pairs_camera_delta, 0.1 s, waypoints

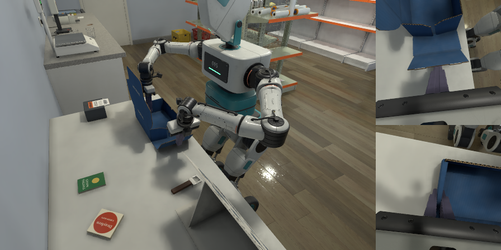R -226 -94 1364, 1 81 58, 46 51 -72, 9. L -41 77 1045, -16 55 82, 89 -28 37, 0. Base. Camera 1522, -1 -81 -58

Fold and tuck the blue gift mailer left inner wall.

R: position x=+3 y=+11 z=+6 rotation rx=+0.0 ry=-0.2 rz=-0.7 grip=-9 | L: position x=-3 y=+3 z=+6 rotation rx=+4.4 ry=-1.4 rz=+1.9 | base forward=+0 left=+0 turn_left=+0.1
